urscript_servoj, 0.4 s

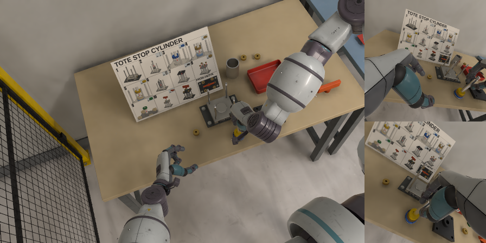R joints 126 16 -119 123 48 -87 129, 593 68 119, 8 -1 -100, 97 -22 8, 8, tips 22 40 153, 34 69 154, 9 68 155. L joints -10 98 3 120 -9 7 147, 580 317 141, 2 -76 -64, -100 -3 0, 42, tips 22 -14 153, 22 -101 155, 8 -54 93. Torso joints 452. Base. Camera 121 445 1350, 44 -14 -89, -52 -85 -12
servoj([2.1917, 0.2718, -2.0750, 2.1437, 0.8337, -1.5178, 2.2500]) # right
rq_move(238) # right
set_thumb([0.022, 0.040, 0.153]) # right
set_index([0.034, 0.069, 0.154]) # right
set_middle([0.009, 0.068, 0.155]) # right
servoj([-0.1770, 1.7076, 0.0578, 2.0874, -0.1619, 0.1246, 2.5572]) # left
rq_move(164) # left
set_thumb([0.022, -0.014, 0.153]) # left
set_index([0.022, -0.101, 0.155]) # left
set_middle([0.008, -0.054, 0.093]) # left
set_torso([0.452])
set_base([0.000, 0.000, 0.0000])

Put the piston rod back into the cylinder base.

servoj([2.2030, 0.2778, -2.0611, 2.1526, 0.8486, -1.5243, 2.2419]) # right
rq_move(255) # right
set_thumb([0.022, 0.053, 0.150]) # right
set_index([0.032, 0.061, 0.153]) # right
set_middle([0.009, 0.065, 0.153]) # right
servoj([-0.1695, 1.7071, 0.0505, 2.0890, -0.1629, 0.1240, 2.5575]) # left
set_thumb([0.021, -0.014, 0.153]) # left
set_base([0.000, 0.000, 0.0001])
